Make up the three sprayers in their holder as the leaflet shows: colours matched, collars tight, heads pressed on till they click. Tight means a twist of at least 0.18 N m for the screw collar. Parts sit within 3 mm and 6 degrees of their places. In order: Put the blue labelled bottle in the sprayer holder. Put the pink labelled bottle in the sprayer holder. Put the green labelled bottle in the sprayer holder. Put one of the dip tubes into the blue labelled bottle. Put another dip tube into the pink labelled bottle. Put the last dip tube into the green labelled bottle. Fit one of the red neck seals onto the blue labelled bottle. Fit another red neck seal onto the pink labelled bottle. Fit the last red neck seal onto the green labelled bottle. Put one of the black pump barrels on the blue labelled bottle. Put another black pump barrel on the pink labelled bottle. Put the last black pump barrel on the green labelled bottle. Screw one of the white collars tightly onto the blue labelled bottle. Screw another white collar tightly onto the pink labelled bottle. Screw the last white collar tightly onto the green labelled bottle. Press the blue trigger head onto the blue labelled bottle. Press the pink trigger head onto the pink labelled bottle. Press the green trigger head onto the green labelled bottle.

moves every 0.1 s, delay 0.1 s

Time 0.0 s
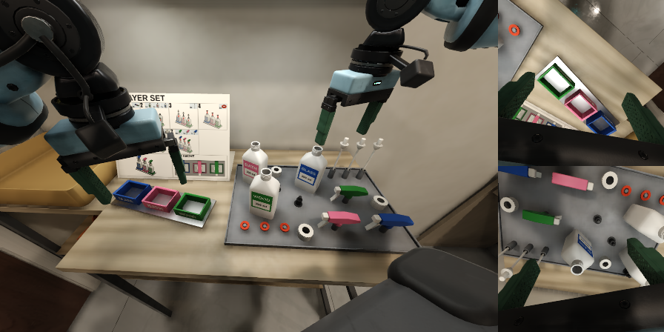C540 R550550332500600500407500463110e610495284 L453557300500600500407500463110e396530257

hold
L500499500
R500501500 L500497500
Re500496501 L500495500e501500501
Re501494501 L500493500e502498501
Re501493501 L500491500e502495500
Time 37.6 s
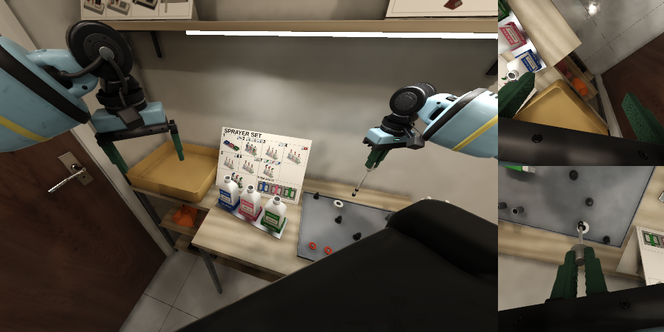C540 R594590357500600500401500484011e630550293 L443564326500600500407500463110e395536272

R439490509
R439491509
R439492508e467502537
R438493507e464500536
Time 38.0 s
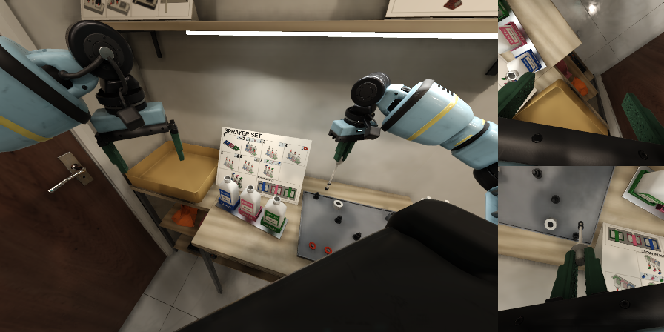C540 R570586360500600500401500484011e620552306 L443564326500600500407500463110e395536272

R437494507e459500535
R438493507e457496531
R440491508e456489527
R440494508e454486524
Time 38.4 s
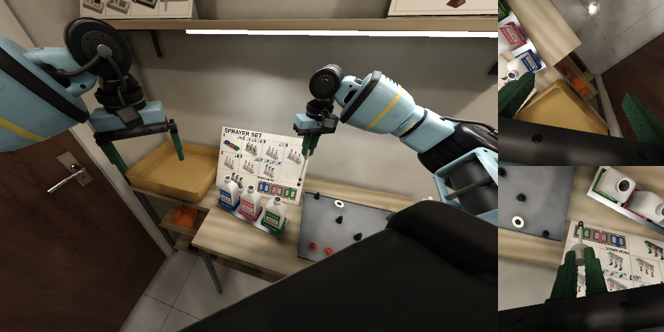C540 R543583363500600499401500484011e603551320 L443563325500600500407500463110e396536271

R440496508e452485521
R439495509e448487518
R440495510e445491515
R438496508e442493511
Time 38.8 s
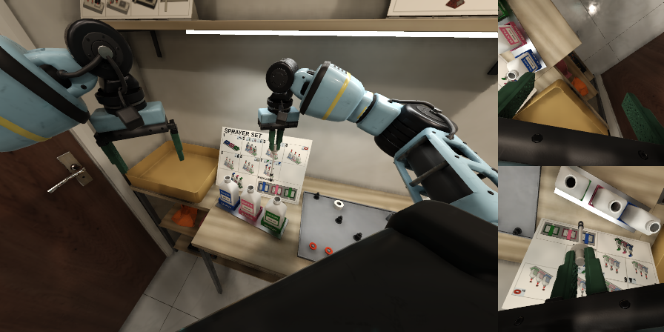C540 R516580367500600499401500484011e581545330 L443563325500600500407500463110e395536271

R437498506e439494506
R440496506
R447496506
R460498504
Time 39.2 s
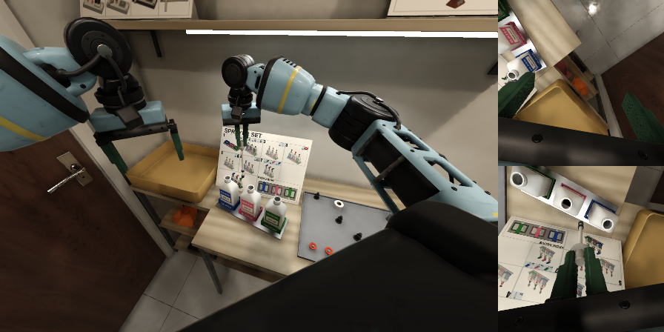C540 R489578370500600499401500484011e554541333 L443563325500600500407500463110e396536271

R474499502
R488500501
R497501501
hold
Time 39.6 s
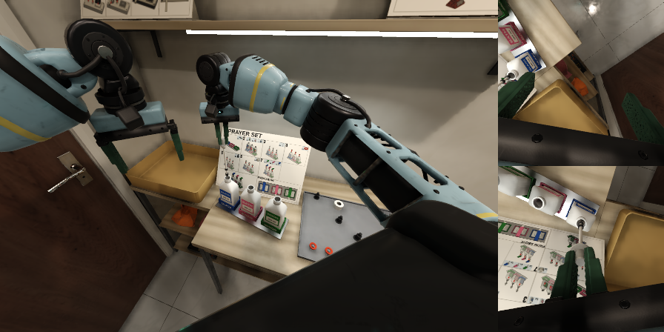C540 R476578371500600500401500484011e540540331 L443563325500600500407500463110e396536272

hold
R499507501
R498516502
R499528502
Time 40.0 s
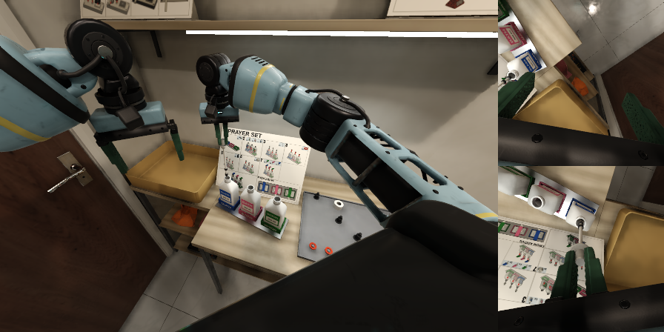C540 R476579371500600500401500484011e540541331 L443563325500600500407500463110e395536272

R500537502
R501546501e505521502
R501550500e505522502
R501550500
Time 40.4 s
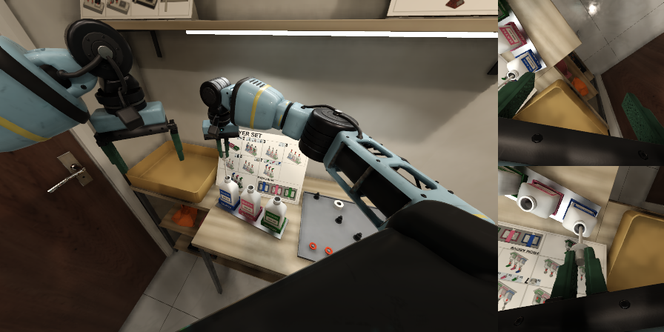C540 R476595372500600499401500484011e541549331 L443563325500600500407500463110e395536271

R501548499
R500535499
R500522499
R499510499
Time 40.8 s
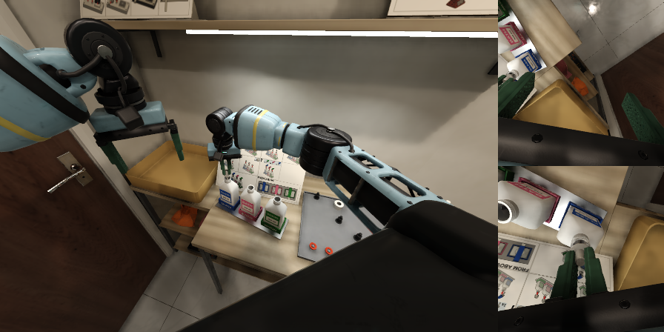C540 R476614372500600499401500484011e542559331 L443563325500600500407500463110e395536271

R500503500
hold
R500500500500500499500
hold
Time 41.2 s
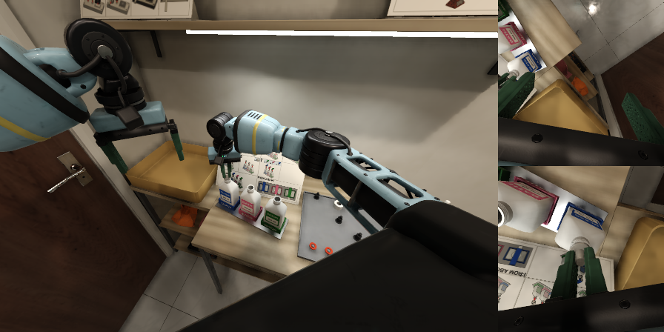C540 R476617372500600500401500484011e542560331 L443563325500600500407500463110e395536271

hold
R500499500500500500514
hold
hold
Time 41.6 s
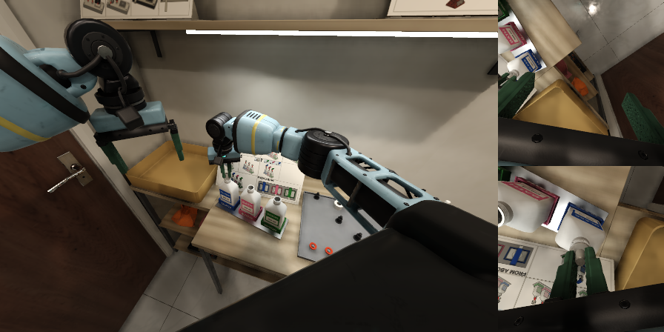C540 R476617372501600500401501484019e541560331 L443563325500600500407500463110e395536271

hold
R500498500
R501488500
R504477500500500500504
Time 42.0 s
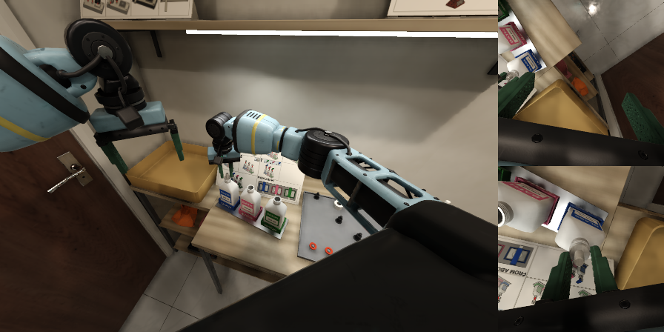C540 R476617372501600500401501484025e541560331 L443563325500600500407500463110e395536271

R518471498
R536471496e541485507
R552478495e556489505
R561489494e563496500
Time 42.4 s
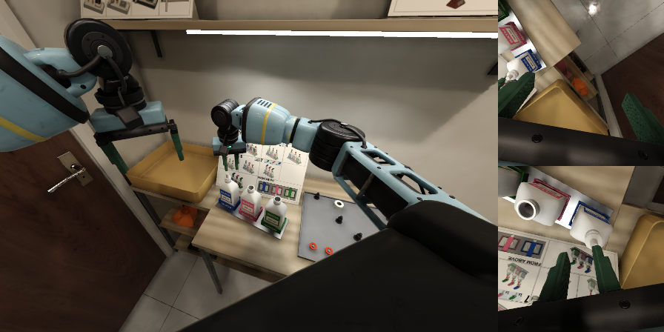C540 R484605371500600500401501484029e551554333 L443563325500600500407500463110e396536271

R565496494e564500494
R567499493e564501488
R566501491e561501483
R565504489499500500500e558502479
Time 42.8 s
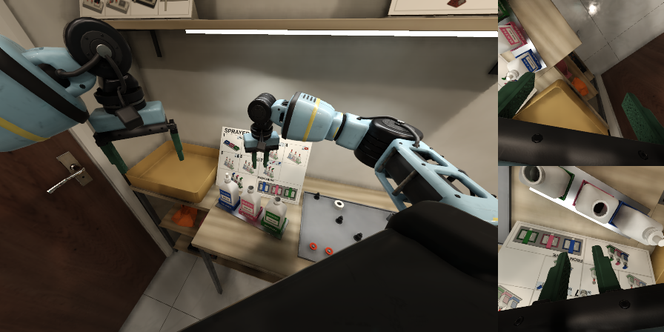C540 R512602368500600500401500484029e579553330 L443563325500600500407500463110e395536271

R565506488e556501474
R564507486
R564506486
R565506488
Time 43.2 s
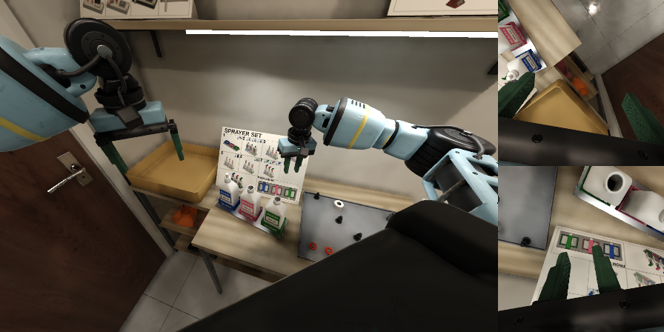C540 R544604362500600500401500484029e609554315 L443563325500600500407500463110e395536271

R565504491
R566503493
R564503492
R563502491
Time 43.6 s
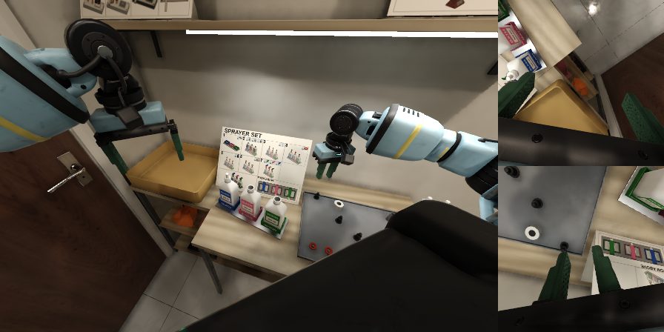C540 R569606359500600500401500484029e622553303 L443563325500600500407500463110e395536271

R563503492
R563505492
R564505492
R565504492
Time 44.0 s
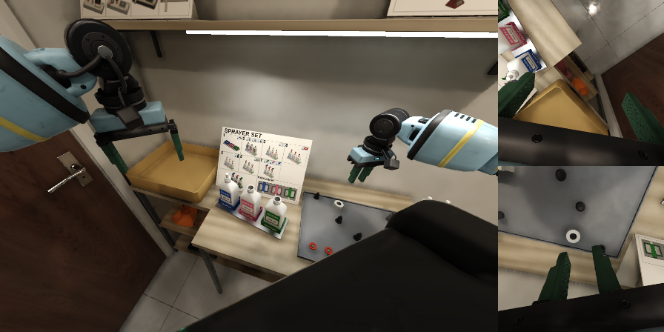C540 R597608355500600500401500484029e633550287 L443563325500600500407500463110e395536271

R565504491e511497472
R564504490
R564504490
R564504490
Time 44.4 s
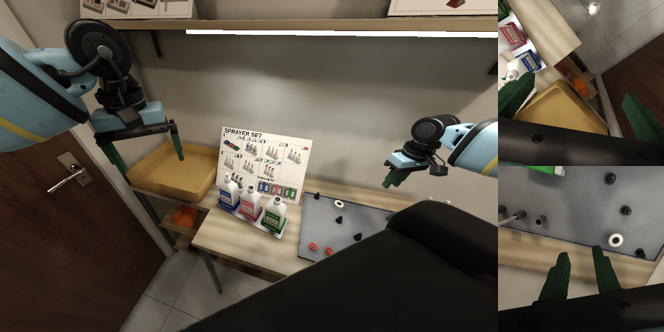C540 R626609351500600500401500484029e638548275 L443563325500600500407500463110e395536271

R561505492
R555505494
R543504495
R528502495
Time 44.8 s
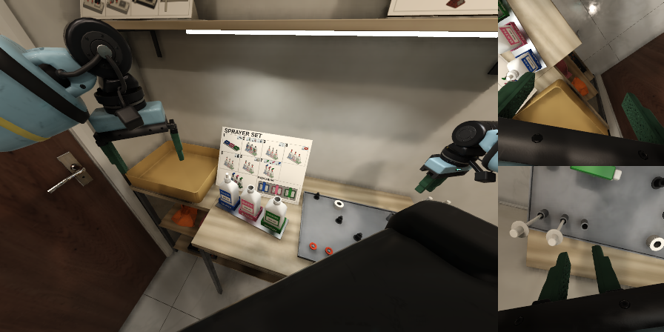C540 R652611347500600500401500484029e638547272 L443563325500600500407500463110e395536271

R513501497
hold
hold
hold
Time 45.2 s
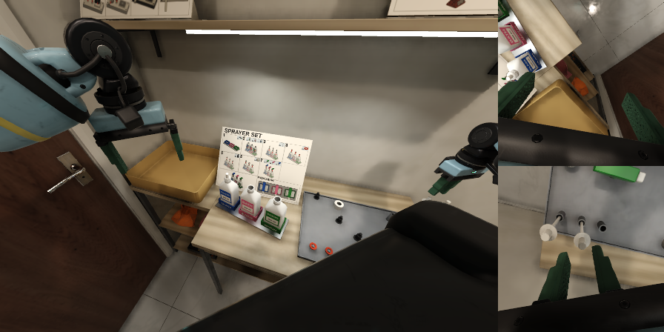C540 R660612345500600500401500484029e638547272 L443563325500600500407500463110e395536271

R500507500
R499514499
R498519499
R499520499
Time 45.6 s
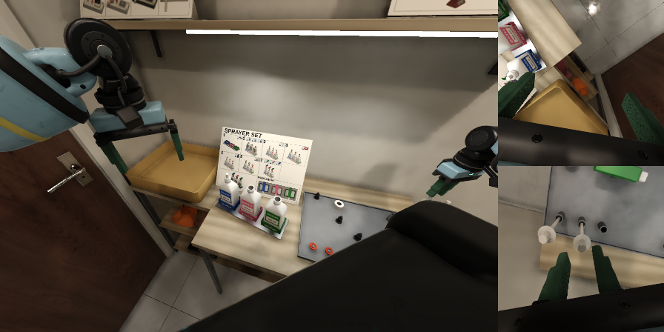C540 R660615345500600500401500484029e638547273 L443563325500600500407500463110e395536271

R500516499
R501511500500500500471
hold
hold
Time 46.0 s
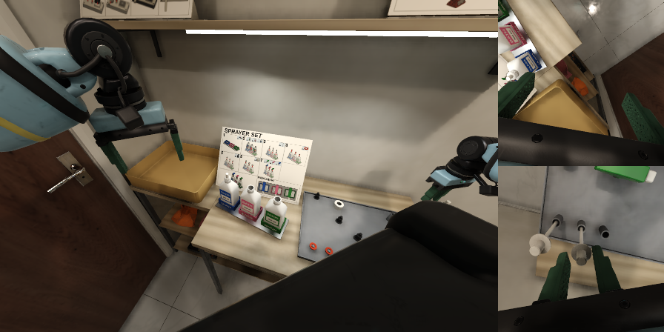C540 R660622345500600499401500484022e638548274 L443563325500600500407500463110e395536271

hold
R500498500
R500490500
R499480500
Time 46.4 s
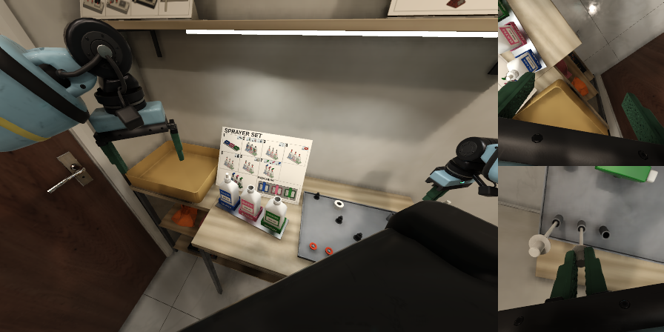C540 R660622345500600499401500484011e638548274 L443563325500600500407500463110e395536271

R499471501e501500493
R498466501
R487464501
R473463502
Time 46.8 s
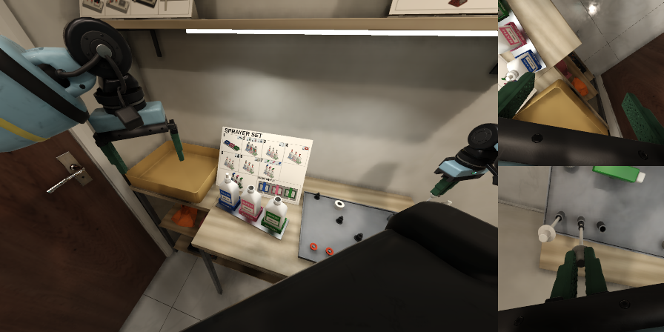C540 R659610345500600499401500484011e639547271 L444563324500600500407500463110e396536271

R458469503
R448475504
R442480504500500501500
R440484504
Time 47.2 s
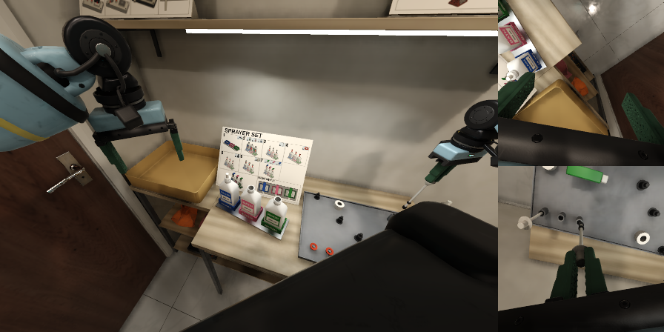C540 R643596346501600500401501484011e639545269 L444563325500600500407500463110e396536271

R439486506
R438487508
R437487507
R436485506
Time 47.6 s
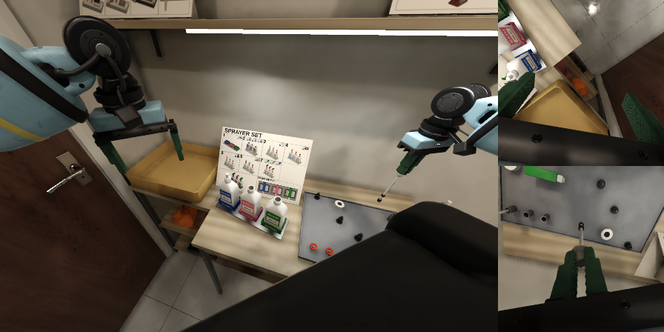C540 R613588349500600500401500484011e636546278 L444563325500600500407500463110e396536271

R438485506
R440486505
R440488504e479501537
R437490504e475498538
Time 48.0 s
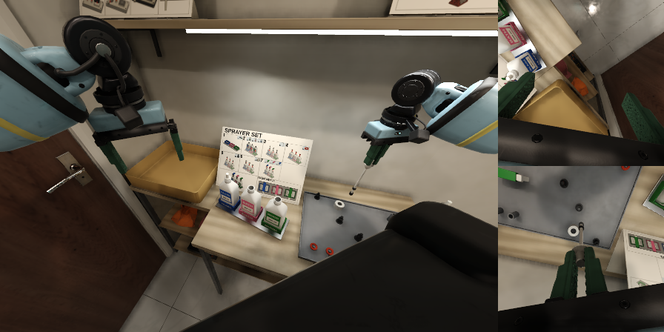C540 R589583351500600500401500484011e631548290 L444563325500600500407500463110e396536271

R437491505
R438495505
R438495506
R438495506
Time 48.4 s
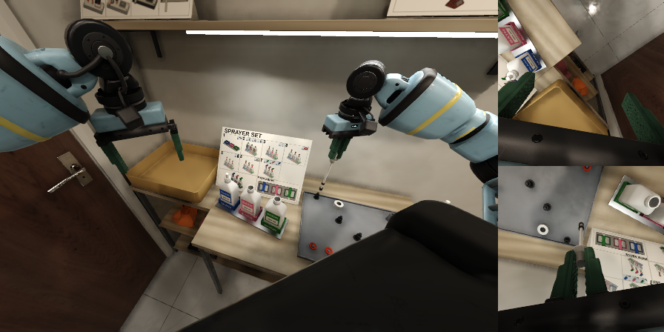C540 R561579354500600500401500484011e618549308 L443563325500600500407500463110e396536272

R438496505e457491532
R438498506e455487528
R437499505e453484525
R436500503e450485522
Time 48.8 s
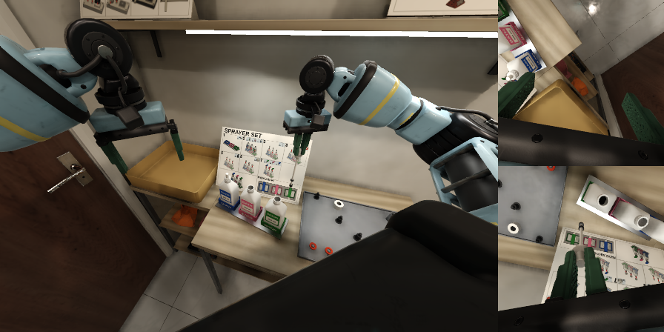C540 R533578356500600500401500484011e599546323 L443563325500600500407500463110e395536272

R440501504e450491518
R446501504
R459503503
R473503502
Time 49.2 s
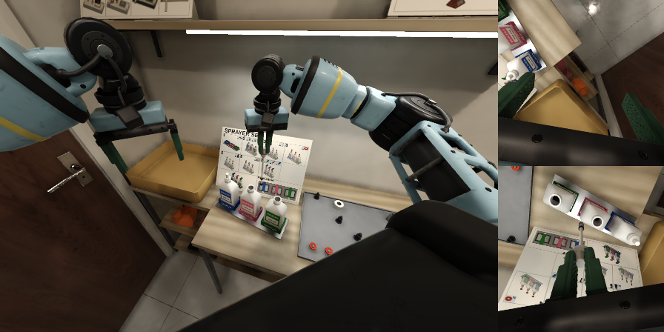C540 R505578358500600500401500484011e573541332 L443563325500600500407500463110e396536272

R488501501
R497500500
hold
hold
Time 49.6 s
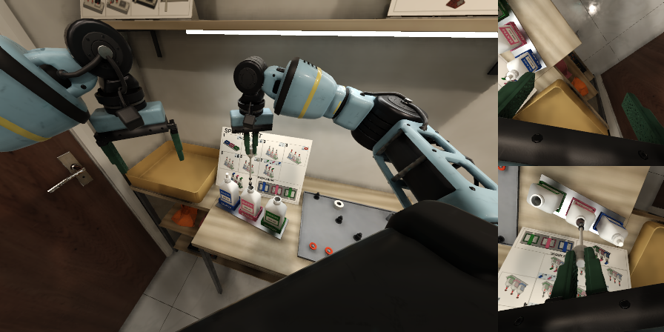C540 R500578358500600500401500484011e570541332 L443563325500600500407500463110e395536271

R500508500
R501518499
R501529499
R501538500
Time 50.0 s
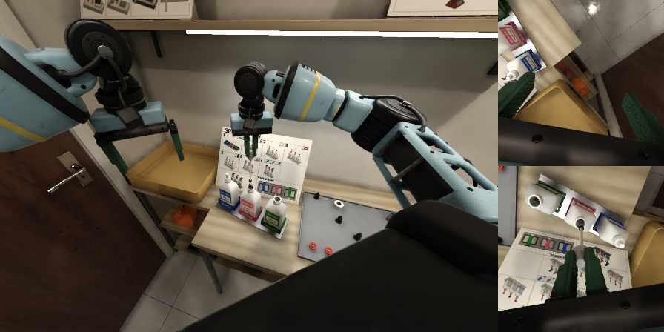C540 R500582358500600500401500484011e571543332 L443563325500600500407500463110e396536272

R501546500e504519500
R501549499499500500500e503519500
R501548499
R502546499
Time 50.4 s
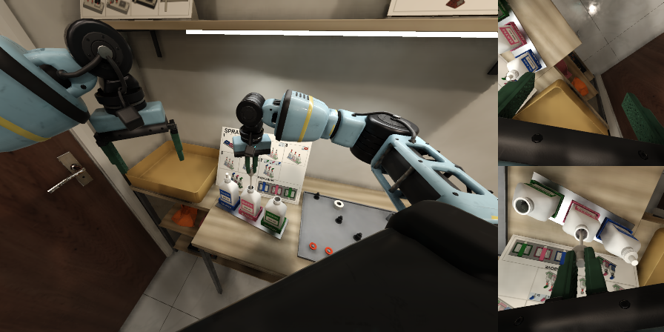C540 R500601358500600499401500484011e573552332 L443563325500600500407500463110e395536271

R501533500
R500520500
R499509499
hold
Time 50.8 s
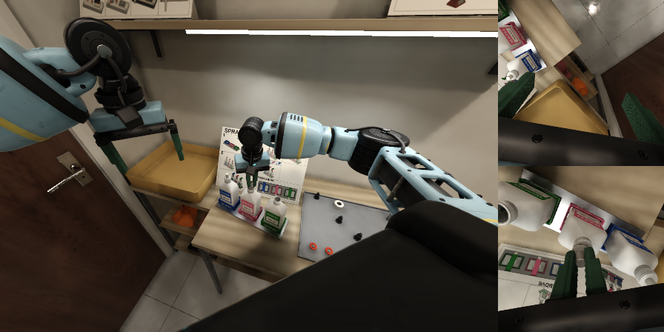C540 R501616358500600499401500484011e573559331 L443563325500600500407500463110e395536271

hold
hold
R500500500500500499515
R500500500500500499513
R500500500500500500500
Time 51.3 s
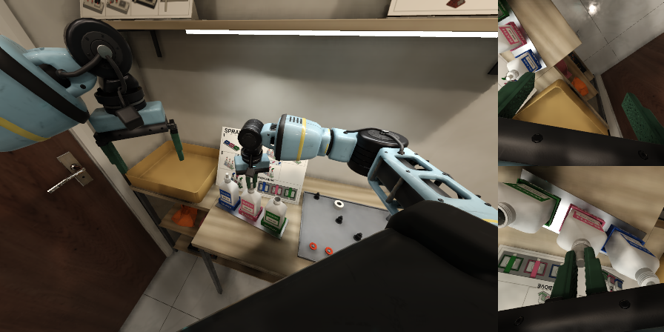C540 R500617357500600499401500484014e573559331 L443563325500600500407500463110e395536271

hold
R500494500
R500483501
R510473499500500500505
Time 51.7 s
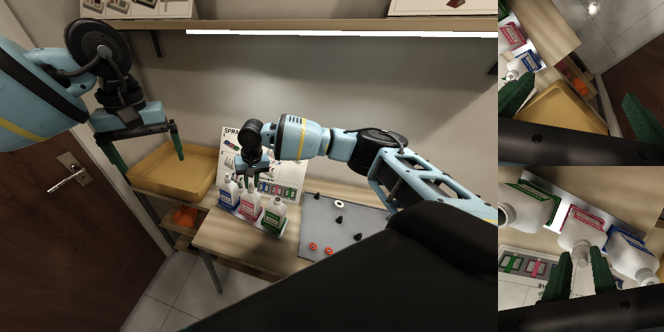C540 R500616357500600499401500484024e573559331 L443563325500600500407500463110e395536271

R527468495
R545474493e542485489
R557484492e552489483
R562493492e555495477
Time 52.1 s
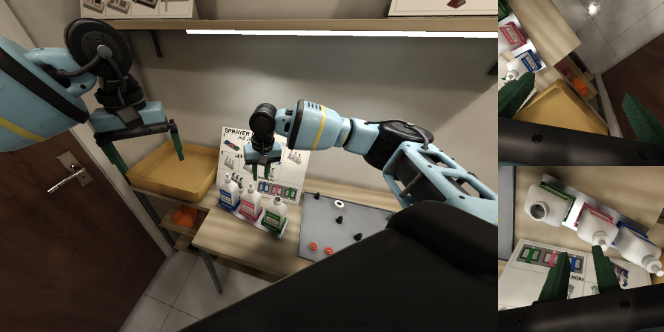C540 R515603356500600499401500484029e590552327 L443563325500600500407500463110e396536272

R563500493
R564501495
R566505494
R567505494
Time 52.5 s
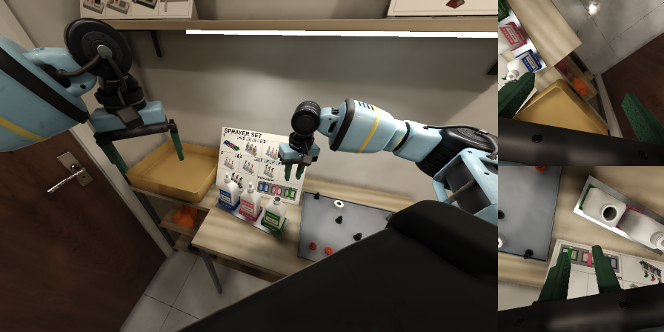C540 R539603353500600499401500484029e607552317 L443563325500600500407500463110e395536271

R567504495
R564503495
R563504493
R563505493
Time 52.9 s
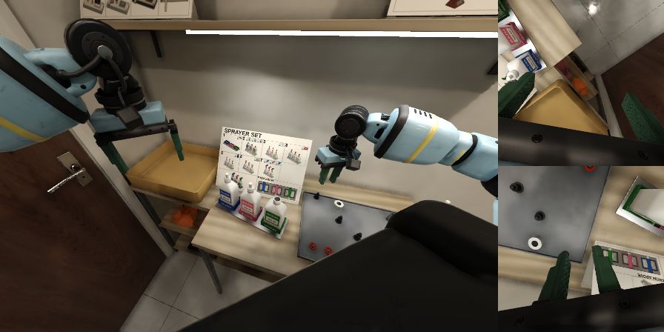C540 R568604351500600499401500484029e625551299 L443563325500600500407500463110e395536271

R566506494
R566506495501500500500
R565506494e515497464
R564506493
